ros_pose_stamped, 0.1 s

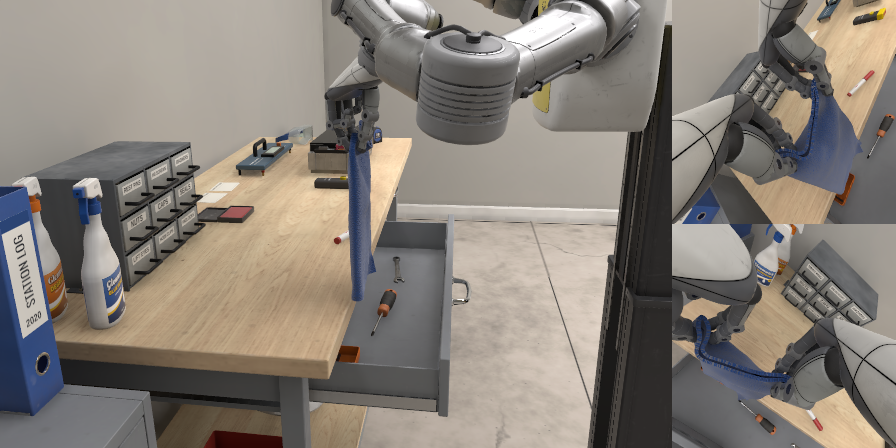R 463 76 467, -23 -2 -97, 97 6 -23, 3, tips 16 38 135, 26 57 135, 7 59 135, -11 43 70. L 455 191 467, -1 1 -100, -84 55 1, 4, tips 17 -40 135, 26 -60 135, 7 -60 135, -11 -44 71. Camera 282 1288 688, 18 -93 -32, -98 -18 -3
right_pose: {position: {x: 0.4633, y: 0.0760, z: 0.4673}, orientation: {x: -0.678, y: -0.725, z: 0.087, w: 0.080}}
right_gripper: {position: 0.0035}
right_thumb: {thumb_x: 0.0164, thumb_y: 0.0382, thumb_z: 0.1350}
right_index: {index_x: 0.0258, index_y: 0.0574, index_z: 0.1354}
right_middle: {middle_x: 0.0069, middle_y: 0.0585, middle_z: 0.1352}
right_ring: {ring_x: -0.0106, ring_y: 0.0434, ring_z: 0.0698}
left_pose: {position: {x: 0.4553, y: 0.1908, z: 0.4671}, orientation: {x: 0.477, y: -0.879, z: -0.005, w: 0.002}}
left_gripper: {position: 0.0040}
left_thumb: {thumb_x: 0.0167, thumb_y: -0.0398, thumb_z: 0.1348}
left_index: {index_x: 0.0261, index_y: -0.0595, index_z: 0.1354}
left_middle: {middle_x: 0.0068, middle_y: -0.0604, middle_z: 0.1351}
left_ring: {ring_x: -0.0109, ring_y: -0.0435, ring_z: 0.0706}

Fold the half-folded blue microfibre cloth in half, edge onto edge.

right_pose: {position: {x: 0.4650, y: 0.0755, z: 0.4682}, orientation: {x: -0.670, y: -0.716, z: 0.143, w: 0.131}}
right_gripper: {position: 0.0000}
right_thumb: {thumb_x: 0.0168, thumb_y: 0.0408, thumb_z: 0.1338}
right_index: {index_x: 0.0247, index_y: 0.0564, index_z: 0.1351}
right_middle: {middle_x: 0.0069, middle_y: 0.0580, middle_z: 0.1349}
right_ring: {ring_x: -0.0106, ring_y: 0.0434, ring_z: 0.0699}
left_pose: {position: {x: 0.4572, y: 0.1905, z: 0.4671}, orientation: {x: 0.480, y: -0.876, z: -0.040, w: 0.020}}
left_gripper: {position: 0.0017}
left_thumb: {thumb_x: 0.0170, thumb_y: -0.0422, thumb_z: 0.1340}
left_index: {index_x: 0.0256, index_y: -0.0582, index_z: 0.1347}
left_middle: {middle_x: 0.0068, middle_y: -0.0598, middle_z: 0.1348}
left_ring: {ring_x: -0.0109, ring_y: -0.0435, ring_z: 0.0707}
